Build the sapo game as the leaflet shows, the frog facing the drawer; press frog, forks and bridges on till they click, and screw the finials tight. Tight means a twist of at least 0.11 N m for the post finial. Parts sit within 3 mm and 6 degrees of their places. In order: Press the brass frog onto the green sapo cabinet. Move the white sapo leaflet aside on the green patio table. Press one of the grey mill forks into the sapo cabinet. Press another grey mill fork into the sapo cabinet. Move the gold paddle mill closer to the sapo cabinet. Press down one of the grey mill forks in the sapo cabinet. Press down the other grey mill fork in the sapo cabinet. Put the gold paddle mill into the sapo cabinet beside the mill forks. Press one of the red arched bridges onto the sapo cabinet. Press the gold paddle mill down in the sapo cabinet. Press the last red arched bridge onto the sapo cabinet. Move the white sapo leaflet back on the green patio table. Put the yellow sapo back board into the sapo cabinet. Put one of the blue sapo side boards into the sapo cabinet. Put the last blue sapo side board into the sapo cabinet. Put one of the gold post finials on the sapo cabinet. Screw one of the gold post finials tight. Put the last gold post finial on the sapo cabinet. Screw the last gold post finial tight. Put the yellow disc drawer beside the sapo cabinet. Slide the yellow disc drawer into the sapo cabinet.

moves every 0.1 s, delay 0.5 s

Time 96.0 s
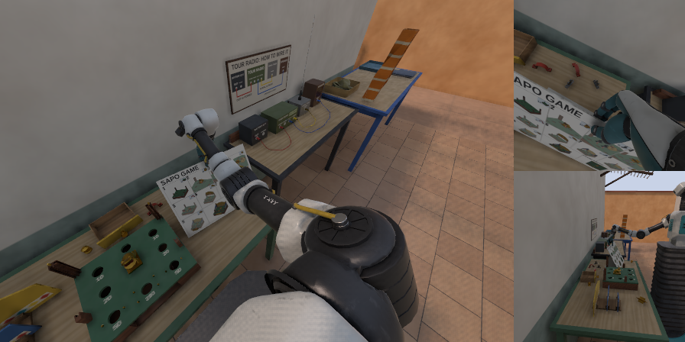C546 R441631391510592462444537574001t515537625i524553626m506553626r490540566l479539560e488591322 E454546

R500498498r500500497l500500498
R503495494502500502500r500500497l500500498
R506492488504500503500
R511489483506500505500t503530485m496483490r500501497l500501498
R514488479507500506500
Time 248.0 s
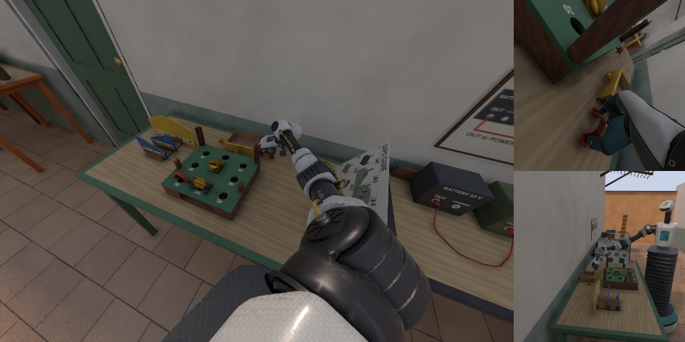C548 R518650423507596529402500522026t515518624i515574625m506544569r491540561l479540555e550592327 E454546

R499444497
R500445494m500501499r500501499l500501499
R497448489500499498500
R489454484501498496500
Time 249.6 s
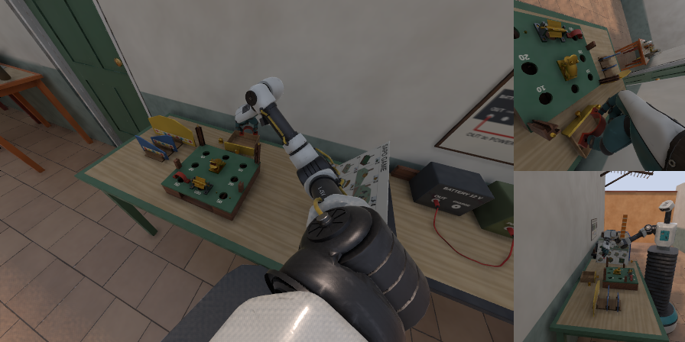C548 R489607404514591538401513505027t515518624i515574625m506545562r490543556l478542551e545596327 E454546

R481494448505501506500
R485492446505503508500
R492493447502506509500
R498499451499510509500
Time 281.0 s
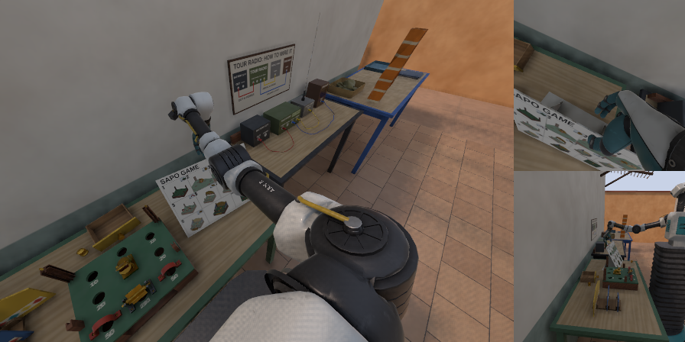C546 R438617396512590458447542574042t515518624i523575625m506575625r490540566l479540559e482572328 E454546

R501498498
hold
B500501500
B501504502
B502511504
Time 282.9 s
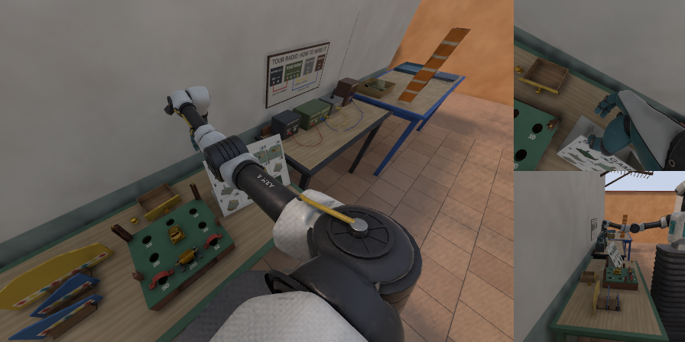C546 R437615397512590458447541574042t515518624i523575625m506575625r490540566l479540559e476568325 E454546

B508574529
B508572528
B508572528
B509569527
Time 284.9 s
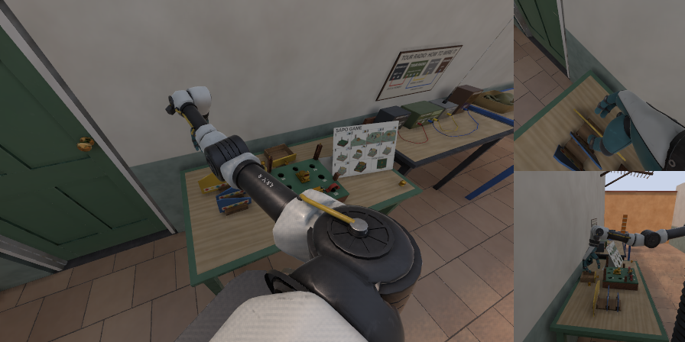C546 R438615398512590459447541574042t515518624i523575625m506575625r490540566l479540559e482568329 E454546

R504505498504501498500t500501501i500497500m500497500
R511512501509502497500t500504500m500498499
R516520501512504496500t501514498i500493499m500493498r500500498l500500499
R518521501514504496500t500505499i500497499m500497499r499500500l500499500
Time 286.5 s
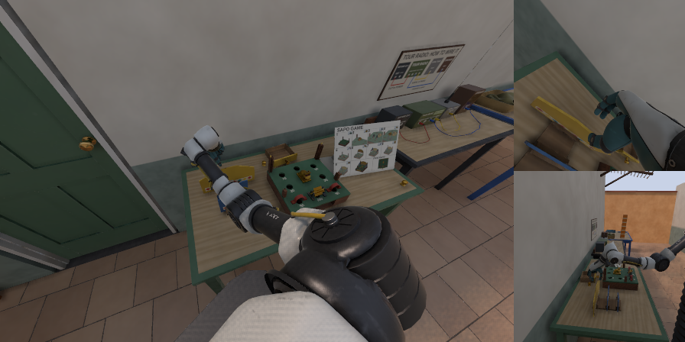C546 R455640402525597505463505593036t515521625i523573625m506573625r490540566l479539560e494608310 E454546

hold
R504510499
R507522500499500499500
R510528501
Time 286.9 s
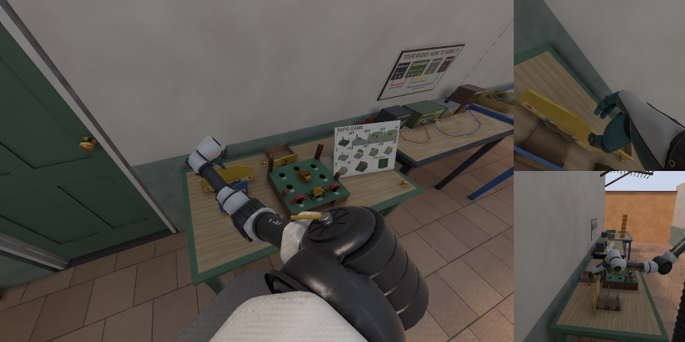C546 R457644403527596511465499594036t515521625i523573625m506573625r490540566l479539560e495610309 E454546

R509525502
R506516501
hold
hold
R500497498
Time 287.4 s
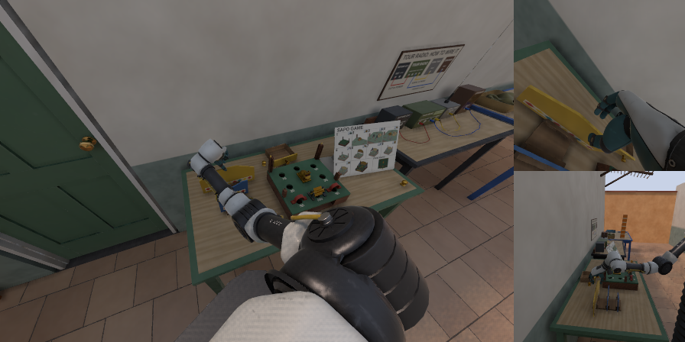C546 R459650403528595510465500594036t515521625i523573625m506573625r490540566l479539560e497611309 E454546

hold
Rt500507500i500496500m500495500
hold
Rt500507500i500495500m500495500
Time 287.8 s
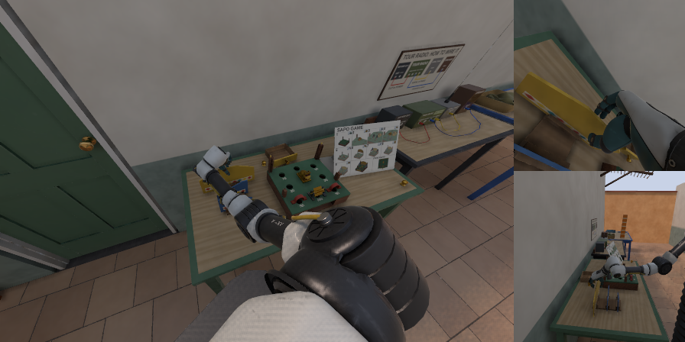C546 R461656404528595510465500594036t515521625i523573625m506573625r490540566l479539560e498611308 E454546

Rt500506500i500495500m500495500
Rt500505500i500495500m500495500
Rt500505500i500495500m500495500
Rt500505500i500495500m500495500
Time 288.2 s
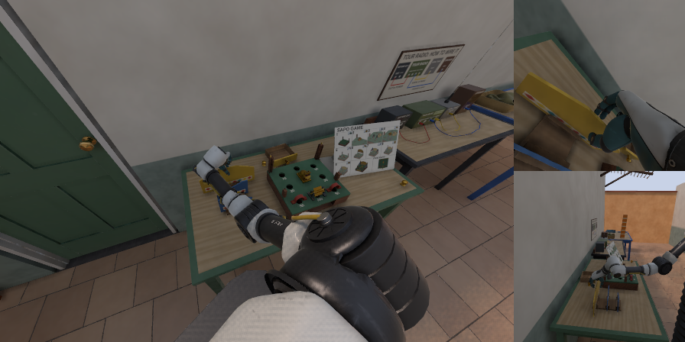C546 R461656404528595510465500594028t515526625i523570625m506569625r490540566l479539560e498612308 E454546

Rt500505500i500495500m500495500
Rt500506500i500495500m500495500
Rt500506500i500495500m500495500
Rt500506500i500495500m500495500
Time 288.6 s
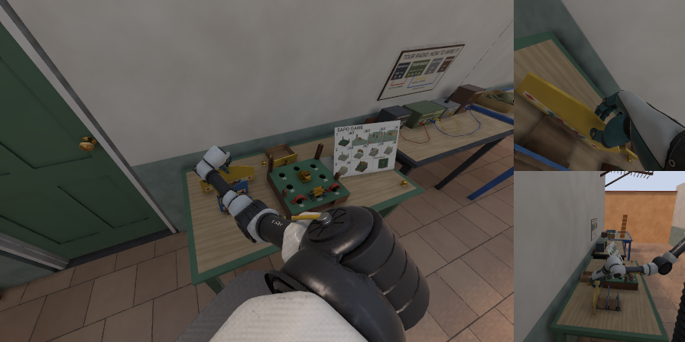C546 R461656404528595510465500594017t515532625i523564625m506564625r490540566l479539560e498612308 E454546

Rt500502499i500495500m500499499
Rt501517493i499494497m499493496r500500498l500500499
Rt503531485i497488494m499487492r500500497l500500497
Rt505541477i496482491m499482490l501500497
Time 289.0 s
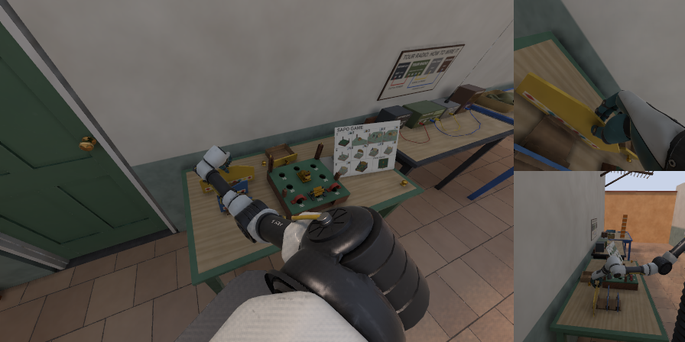C546 R461656404528595510465500594004t515538625i524558626m506558626r490540566l479539560e498612308 E454546

Rt505538478r500500497
Rr500500497l501501498
Rl501499498
hold
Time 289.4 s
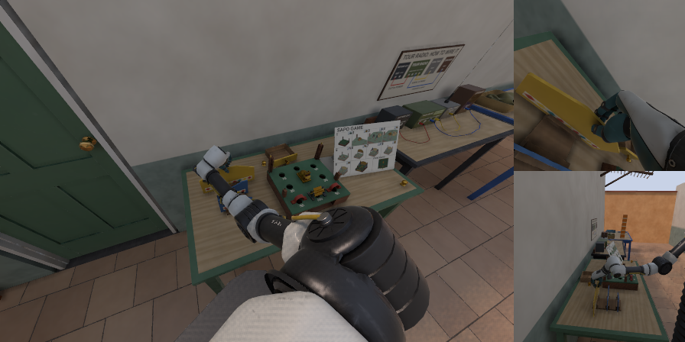C546 R461656404528595510465500594001t515541624i524556625m506556625r490540565l478539558e498612308 E454546

hold
hold
Ri494482491
hold
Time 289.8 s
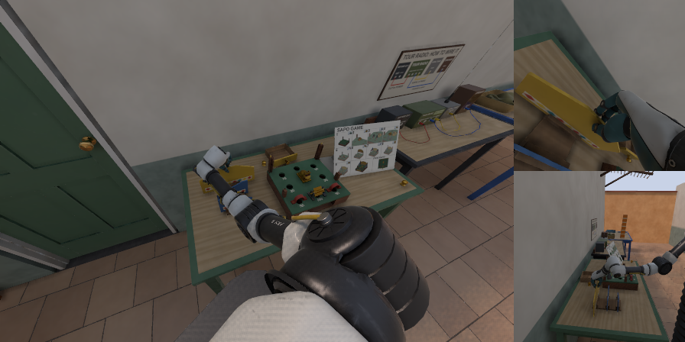C546 R461656404528595510465500594000t515541624i526556625m504556625r490540561l479539555e498612308 E454546

hold
hold
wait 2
R500484499
R501469499
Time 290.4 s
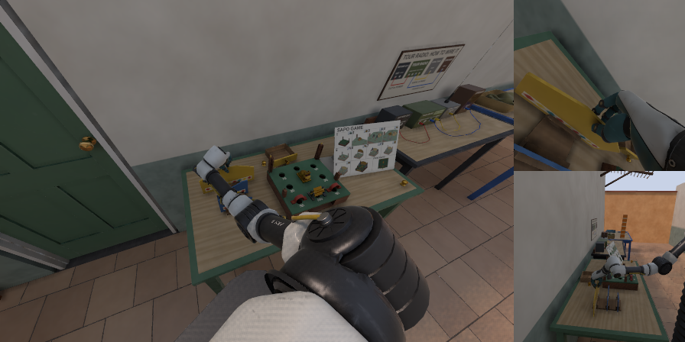C546 R461656404528595510465500594000t516540625i529555625m504555625r490540561l480538555e498612308 E454546

R500456499
R500452497
R499450498
R500450498
R500449499
R501448500
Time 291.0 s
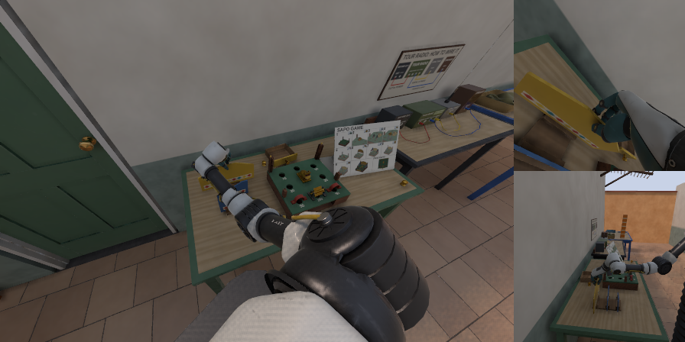C546 R461646404528595510465500594000t515540624i529554624m504556625r490540561l480538555e498611309 E454546

R502449500
R505450500
R513455502
R523461506
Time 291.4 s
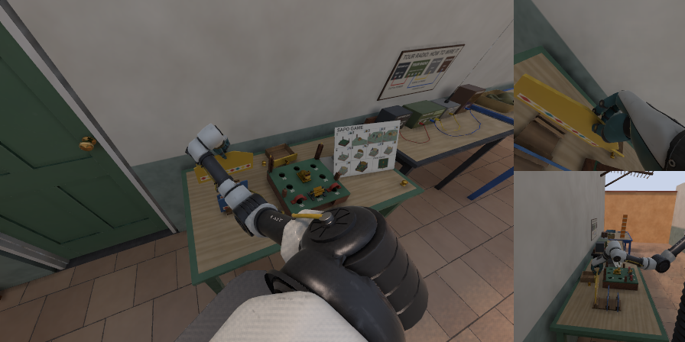C546 R461626404528595511465500594000t515541624i529554624m504556625r490540561l480538555e496607313 E454546

R535476509
R543488511
R546496510500500499500
R547496510
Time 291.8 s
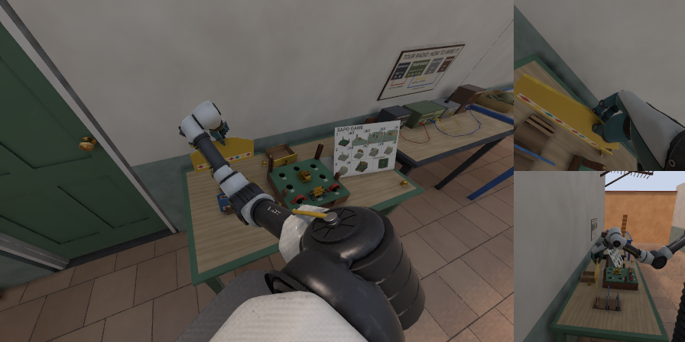C546 R463607405528595511465500594000t515541624i529554624m504556625r490540561l480538555e494600318 E454546

R545497511
R544498512
R543498512501501499500
R543498511
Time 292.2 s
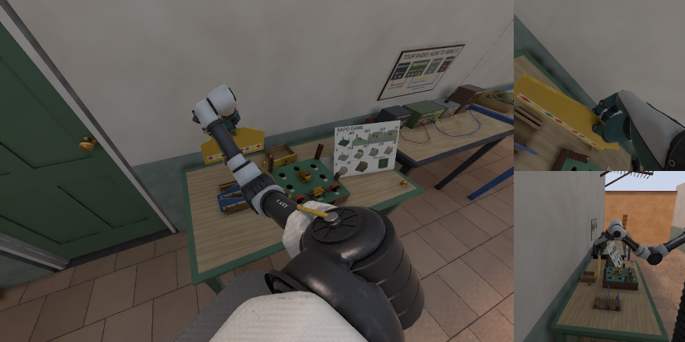C546 R479601409529595510465500594000t515541624i529554624m504556625r490540561l480538555e506599325 E454546

R544498511
R544497511
R547496510
R547496509
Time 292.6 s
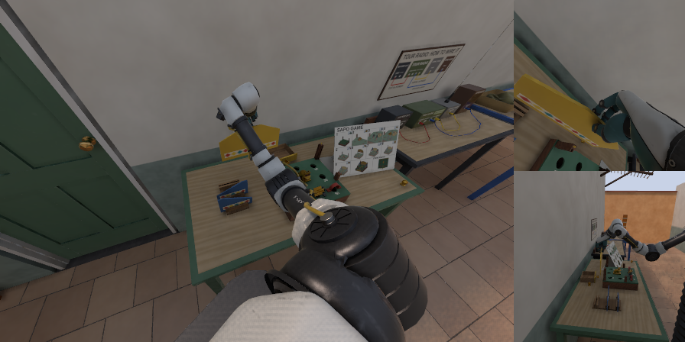C546 R498601414529595511465500594000t515541624i529554624m504556625r490540561l480538555e524598329 E454546

R547496509
R545497510
R545497511501500499500
R546497512
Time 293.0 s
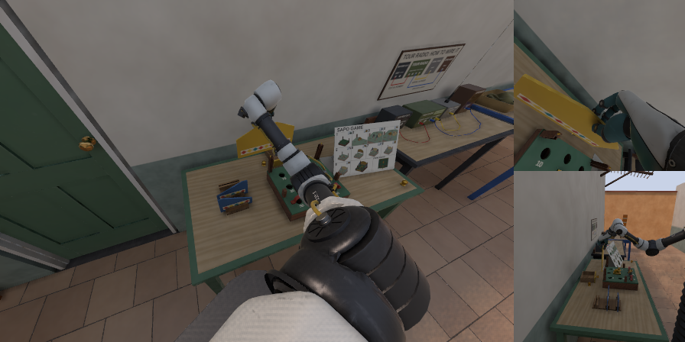C546 R516601419530595511466500594000t515541624i529554624m504556625r490540561l480538555e545593330 E454546

R545498512
R542500512
R531508508
R519515504
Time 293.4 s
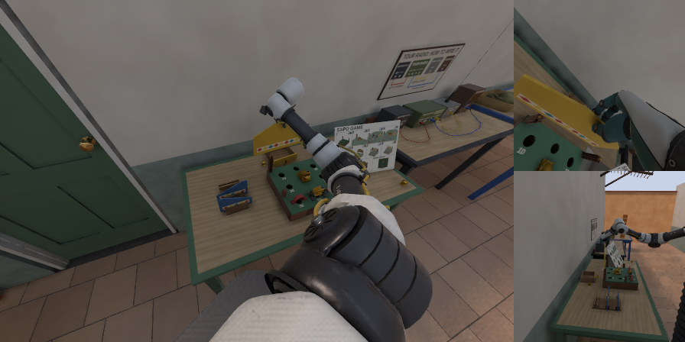C546 R535601424530595511466500594000t515541624i529554624m504556625r490540561l480538555e565580329 E454546

R507511500
R501503498
hold
R500498497
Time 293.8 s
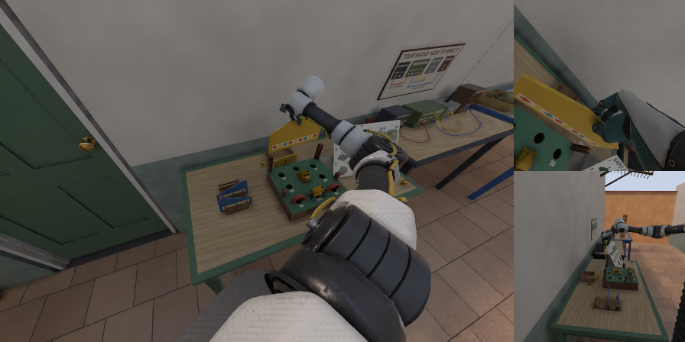C546 R551603430531594511466500594000t515541624i529554624m504556625r490540561l480538555e575567327 E454546

hold
R500498498501502499500
R498498498503505497500
R497498498504505497500
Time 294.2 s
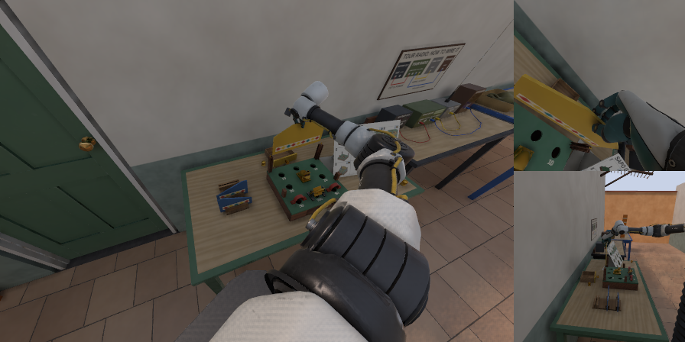C546 R553606430531594512466500594000t515541624i529554624m504556625r490540561l480538555e576566326 E454546

hold
hold
hold
hold
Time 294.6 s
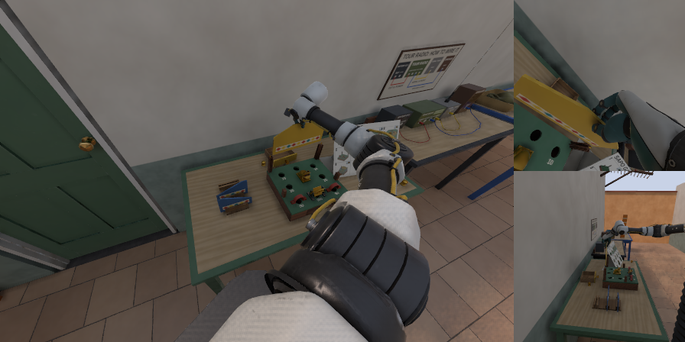C546 R554606430532594512467499594000t515541624i529554624m504556625r490540561l480538555e575567326 E454546

hold
R500498497
hold
R500498497
hold
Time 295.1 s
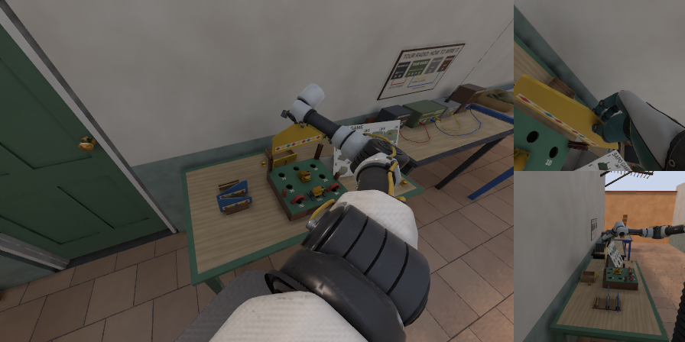C546 R553606430534593513470497595000t515541624i529554624m504556625r490540561l480538555e575570326 E454546

hold
hold
R500499498
R500501497500501500500
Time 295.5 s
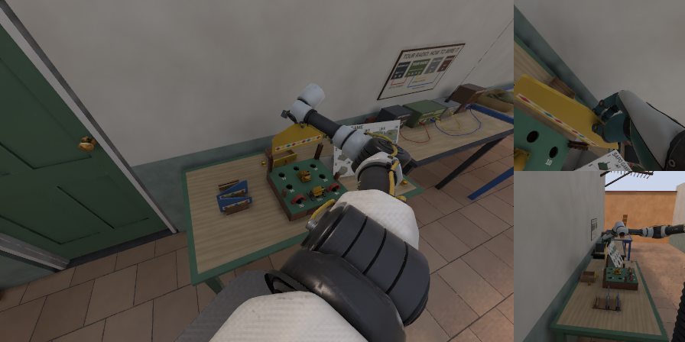C546 R553606430534593513470497595000t515541624i529554624m504556625r490540561l480538555e575569326 E454546

R501503497
R501503497499500500500
R501503498
R499503498
R499503498
R499502498
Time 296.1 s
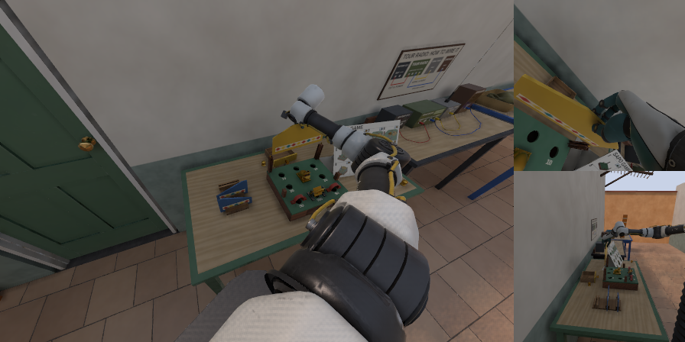C546 R553607430534593513471497596000t515541624i529554624m504556625r490540561l480538555e575570326 E454546

R500501497
R500501496
R500501497
R498501498
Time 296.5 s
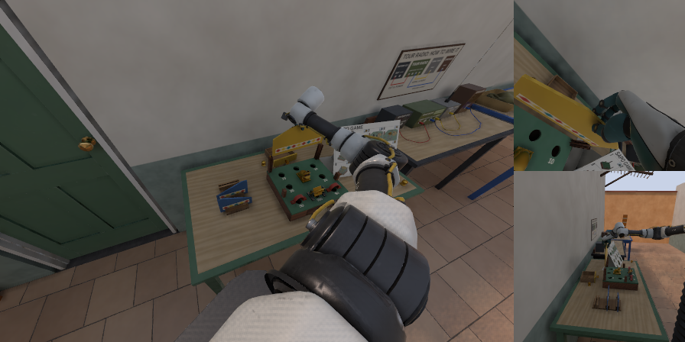C546 R553609430534593512471498596000t515541624i529554624m504556625r490540561l480538555e574572326 E454546

R496500498
R497499497500500501500
R500500498500500502500
R503501499500500502500
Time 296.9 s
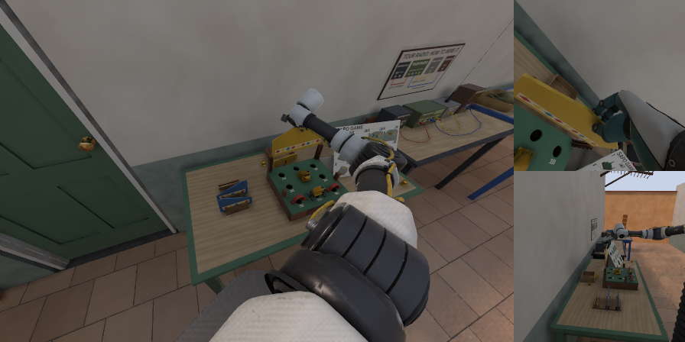C546 R554611430534593512471498596000t515540624i529554624m504556625r490540561l480538555e575572325 E454546

R503503498499500502500
R503502498499500502500
R502502498
R501503498
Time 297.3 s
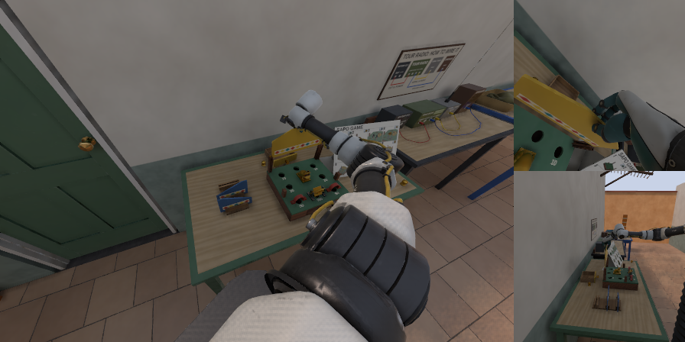C546 R553612430533593512471498596000t515540624i529554624m504556625r490540561l480538555e574573325 E454546

R500504498
R500504498
R499502498
R499500498
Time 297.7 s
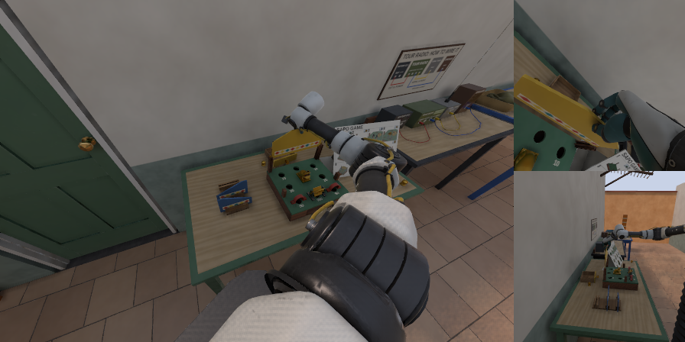C546 R554614430531594511471498596000t515540624i529554624m504556625r490540561l480538555e575572325 E454546

hold
hold
hold
hold
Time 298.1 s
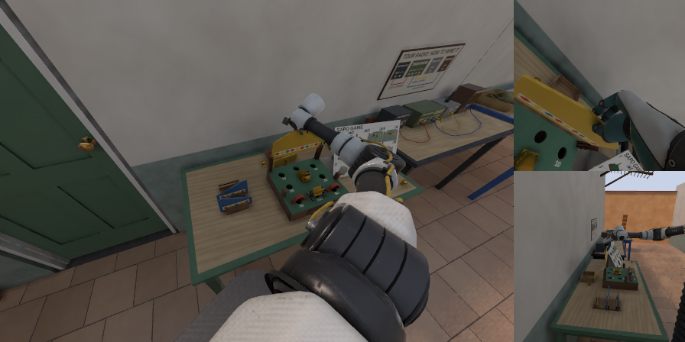C546 R554616430530595511471498596000t515540624i529554624m504556625r490540561l480538555e574574325 E454546

R500497498
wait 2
R500498498
R500504498
R499512498
R499516498
R499515499
R499514499
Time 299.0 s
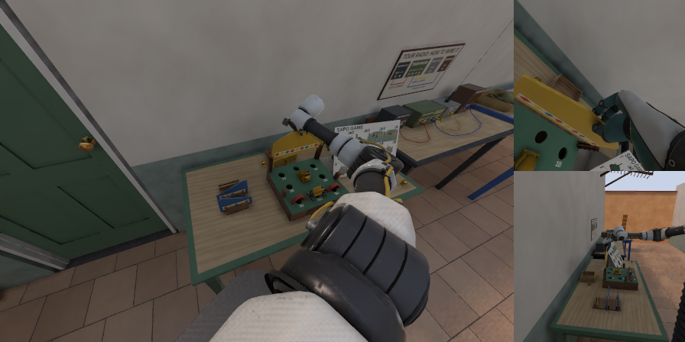C546 R554617430530595511471498596000t515540624i529554624m504556625r490540561l480538555e574575325 E454546

R499513499
R500514498
R500514497
R500514497
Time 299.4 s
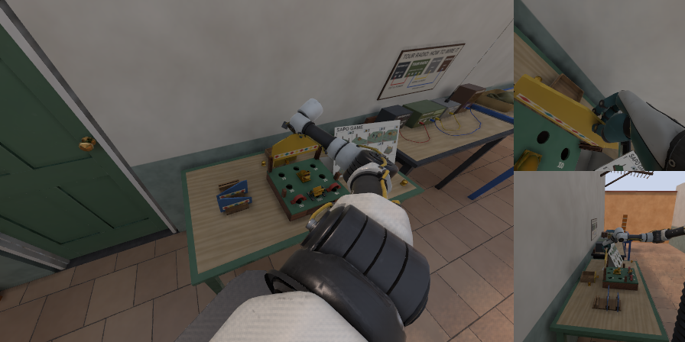C546 R554622430530595511471498596000t515540624i529554624m504556625r490540561l480538555e571580324 E454546

R500514498
R500514499
R499513498
R500511498
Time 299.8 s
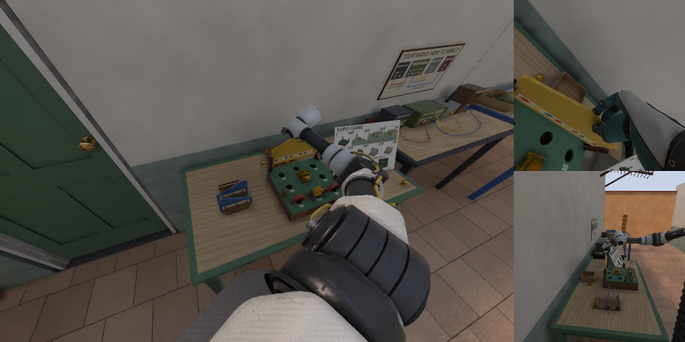C546 R554629430530595511471498596000t515540624i529554624m504556625r490540561l480538555e569585324 E454546

R500508498
hold
hold
hold
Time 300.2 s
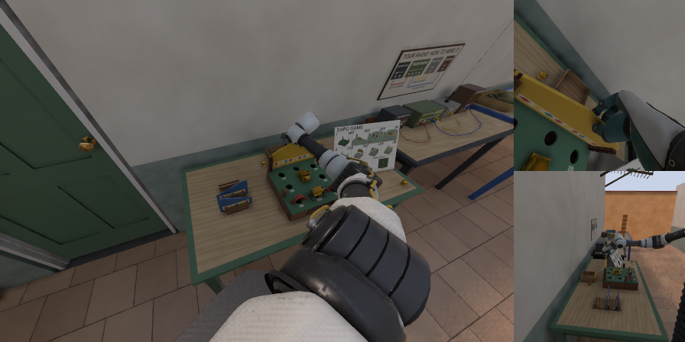C546 R554635430530595511471498596000t515540624i529554624m504556625r490540561l480538555e566589323 E454546

hold
R500498498
R500498498500500501500
R500499498
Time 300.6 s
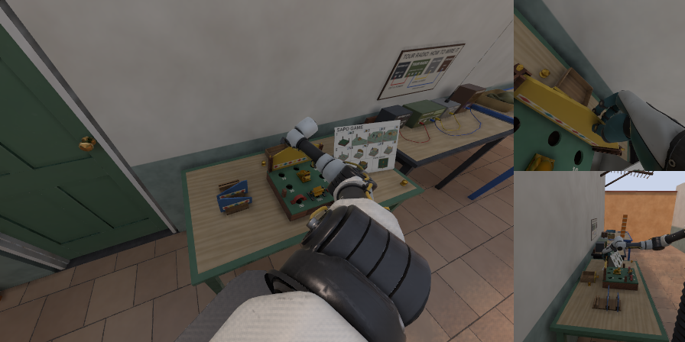C546 R554639430530595511471498596000t515541624i529554624m504556625r490540561l480538555e565590323 E454546

R500500498
R500501497
hold
R500502498
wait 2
R500499498t504530485i493488494m501486493l500499500
R500497498t501511496i498496498m500495498l500499500
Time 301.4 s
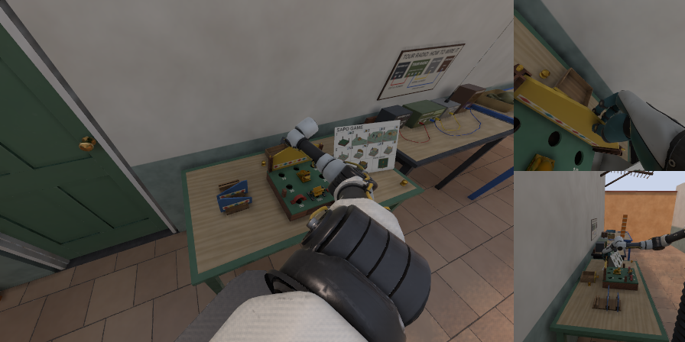C546 R554639430530595512471497596000t515541624i529554624m504556625r490540561l480538555e565590323 E454546

R500496498t500499500i500501500m500501500l500501500
Rt500497500i501503500m501503500l500501500
R499495498t500495500i501505500m500505500
R498493498t500486499i499513500m500513499r500500502l500500502
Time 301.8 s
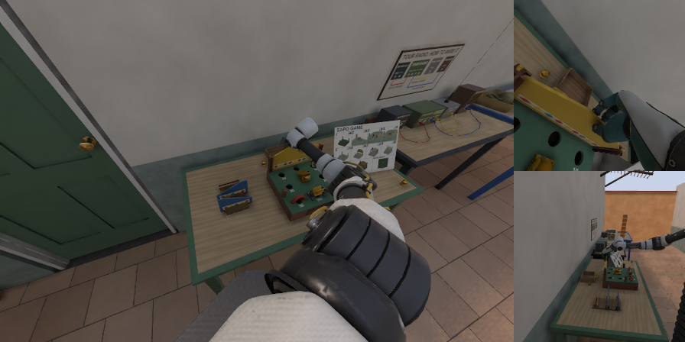C546 R554639431530595512471497596000t515541624i529554624m503556625r490540561l480538555e565590323 E454546

R495484497t500488500i497510501m502510500r500500503
R493473496t500493500i497505501m503504500r500501503
R494458496i496500500r500500502l500500502
R494451495500500501500i497499500m501498500r500500502
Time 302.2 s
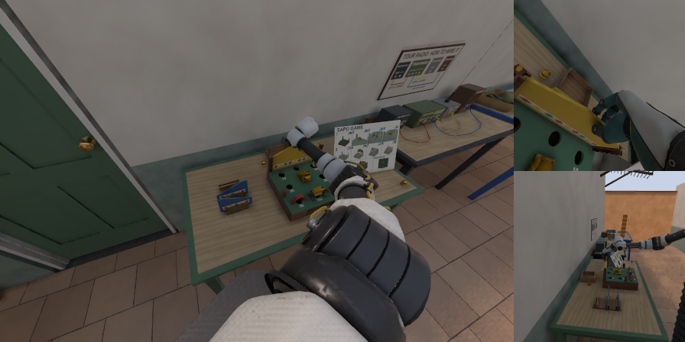C546 R554638430530595511471498596005t515538625i529557624m503559625r490540561l479539555e566590323 E454546

R481458490498499503500l500500502
R465474484497498506500
R455492479496498507500r500500501
R454504477496498508500
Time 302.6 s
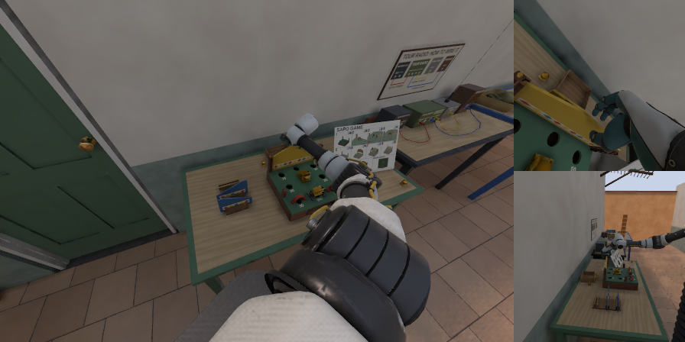C546 R552631430530595511471498596026t514526624i527567625m505568625r490540564l479539557e569584323 E454546

R453509474495498508500
R453508471495498508500
R453506469496498509500
R453504468496499509500
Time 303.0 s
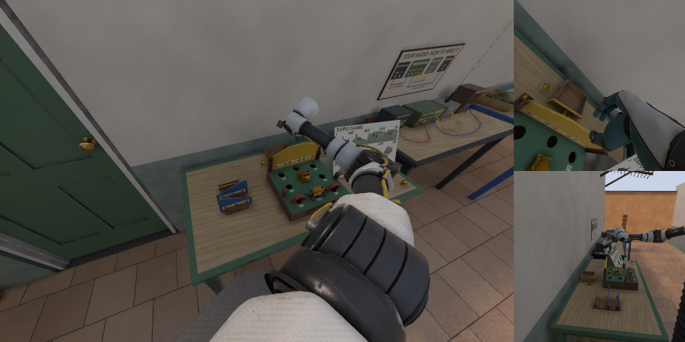C546 R542617426524596510469498595025t515526625i524566625m506567625r490540565l478539559e572578325 E454546

R455502468496499509500
R456499468496499509500
R457497466496498509500
R458496464496498509500
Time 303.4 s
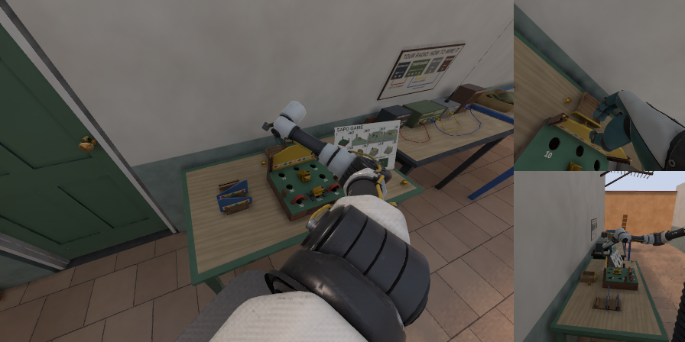C546 R523621415513599504467501594025t515526625i524566625m506567625r491540566l478539559e570585323 E454546

R460494462496499510500
R462491461496499510500
R464488460496499510500
R465487460496500510500
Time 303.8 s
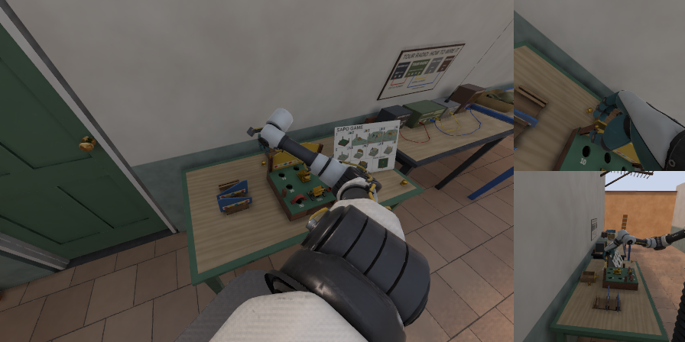C546 R505622402501600499466501594025t515526625i524566625m506567625r491540566l478539559e566593321 E454546

R467496461496500510500
R471510464497500509500
R480530475498500506500
R490545488499500503500
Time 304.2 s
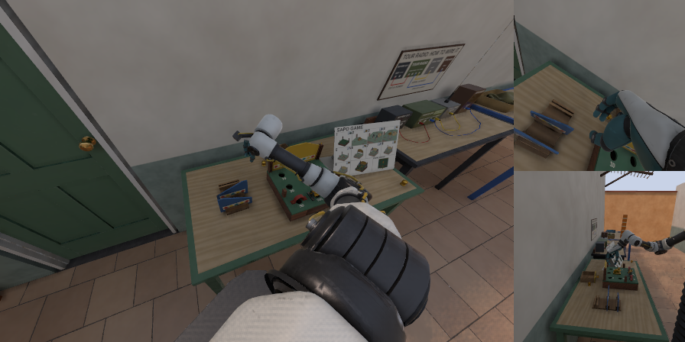C546 R488620386487599494464501593025t515526625i524566625m506567625r491540566l478539559e562600317 E454546

R496554496
R498556498
R499554499
R500549499
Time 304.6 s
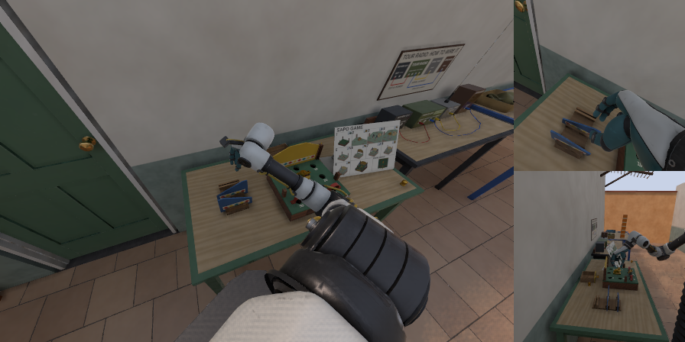C546 R476619373475596490464500593025t515526625i524566625m506567625r491540566l478539559e556609312 E454546

R500541499
R500532499
R500518500
hold
